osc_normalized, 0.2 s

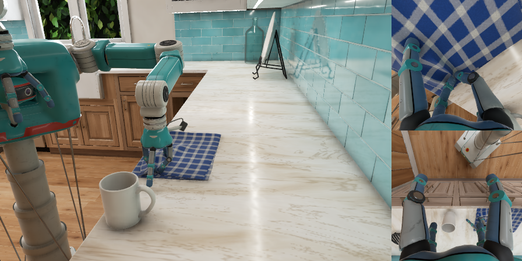R 418 1 233, 0 0 -100, 0 100 0, 126, tips 0 -73 123, 72 0 123, 0 72 123, -72 0 123. L 497 297 18, 0 0 -100, 71 70 0, 0, tips 0 4 123, 84 0 118, 0 -8 124, -85 0 117. Camera 1141 -23 401, -77 53 -36, 58 81 -3

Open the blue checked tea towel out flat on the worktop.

[0.000, 0.000, 0.000, 0.000, 0.000, 0.000, -1.00, 0.000, 0.000, 0.000, 0.000, 0.000, 0.000, 0.000, 0.000, 0.000, 0.000, 0.000, 0.000, -0.003, 0.002, 0.027, 0.000, 0.000, 0.000, 1.00, 0.000, 0.000, 0.000, -0.013, 0.000, 0.001, 0.000, 0.000, 0.000, 0.000, 0.000, 0.000]
